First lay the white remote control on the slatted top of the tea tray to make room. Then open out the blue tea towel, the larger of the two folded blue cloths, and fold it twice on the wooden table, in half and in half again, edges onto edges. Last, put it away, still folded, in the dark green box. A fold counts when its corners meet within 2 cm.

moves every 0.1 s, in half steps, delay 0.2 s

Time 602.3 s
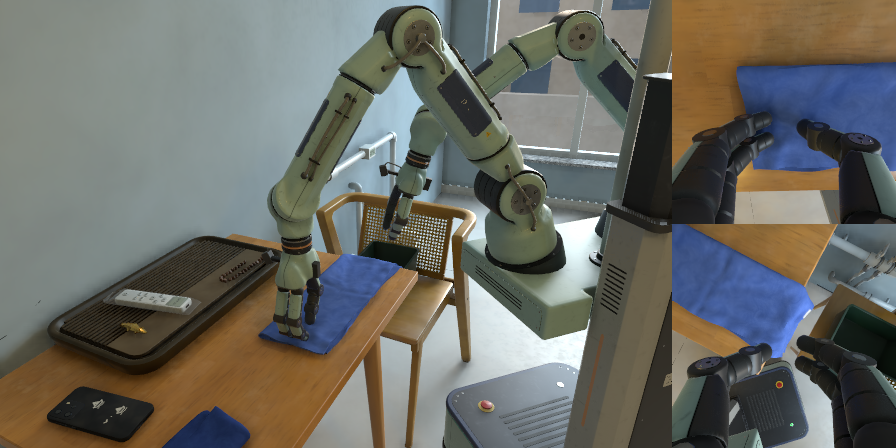C524 R537632543468595499505502600031t500473676i515526678m485526678e636514540 L476652464500600500543500591031t500528677i515475678m485475678e530515483

R602464534501500508500 L488502473i500497500m500497500
R602464534501500508500 L488502473m500497501
R600466539501500506500 L489502475t500499500
R601466541501500506500 L488502473i500498501
R602470540501500508500 L486502472
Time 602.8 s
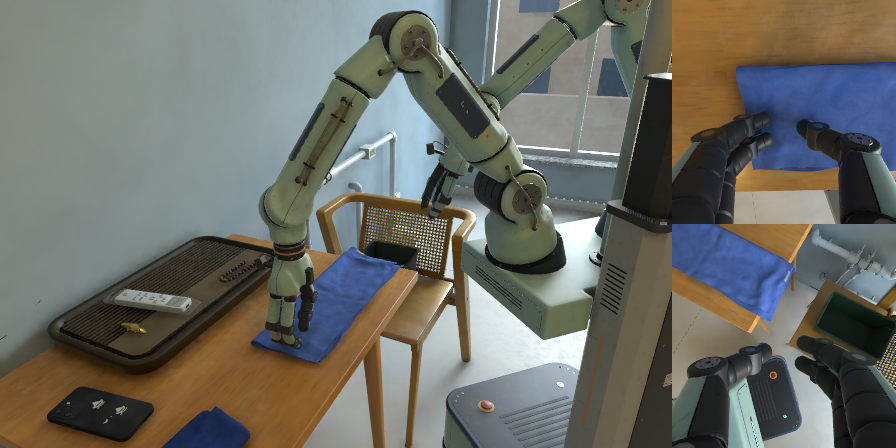C524 R561623551460592500504502600031t500473676i515526678m485526678e657502545 L473652458500600500542500591032t500528677i515474678m485474678e528517481

R603474542501500508500 L486502472
R601478545501500508500 L486502472
R601480547501500508500 L486502470
R601482547498498502500 L486502470
R600482549495498497500 L486502470
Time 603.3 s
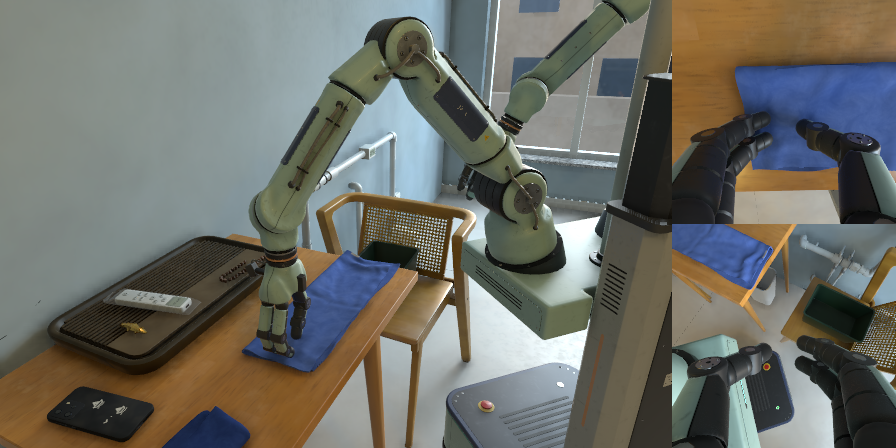C524 R590615563452588501503501600031t500473676i515526678m485526678e693495553 L470652451500600500543500591031t500527677i515474678m485474678e525520478

R598480551493496493500 L486504470i500499500
R598480549491494491500 L485504468m500499500
R600480549489492493500 L485502468
R600482549488492498500 L486502470
R596482549490492501500 L488502471m500499501
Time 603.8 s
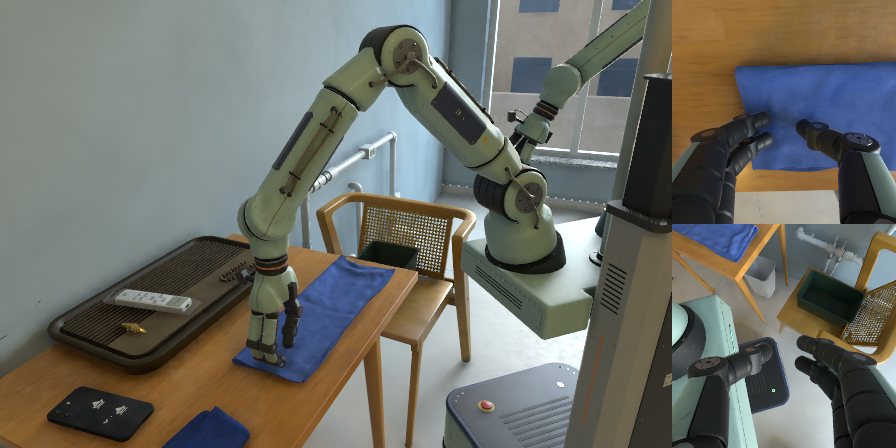C524 R614610574453588496501505600031t500473676i515526678m485526678e714497554 L466652445500600500542500591031t500527677i515474678m485474678e523522476

R589482544493494505500 L488502471
R569486535495496505500 L489504477
R548492524497498505500 L492502485i500499501
R524496515 L497502490
hold
